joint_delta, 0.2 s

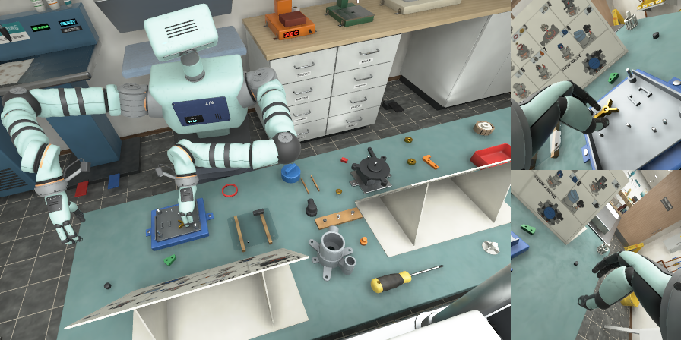R joints 117 95 -95 111 -111 64 -159, 559 -316 138, 0 0 -100, 99 13 0, 48, tips 13 9 104, 18 69 105, 4 70 105. L joints 97 29 -71 108 84 -117 147, 509 -59 41, 8 -16 -98, -99 -16 -6, 9, tips 13 -24 104, 13 -54 105, 6 -37 58. Torso joints 154. Base. Camera 973 164 738, -67 0 -74, 9 99 -8

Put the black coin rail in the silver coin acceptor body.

Rt500500500i500499500m500500500 L500500500500500500500502t500501500i500500500m500500502 B500500500
